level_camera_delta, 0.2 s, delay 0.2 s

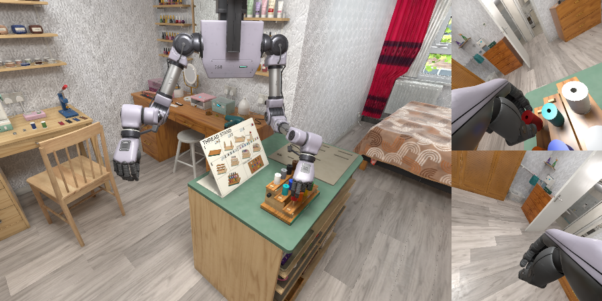R -319 502 687, 0 100 0, -1 0 -100, 3, tips 15 37 125, 21 56 125, 5 55 125, -12 57 122, -30 57 109. L 309 639 776, -1 100 -1, 40 1 92, 22, tips 15 -28 124, 22 -65 125, 5 -65 125, -11 -40 62, -27 -38 56. Base. Camera 1510, 1 49 87, 100 -2 0

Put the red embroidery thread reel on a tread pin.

R500500500500500500501t499501499i500500500m500501501r500500500l500500500 L500512499499500502485t500497499i500502499m500503499r500499498l500499498 B500500500
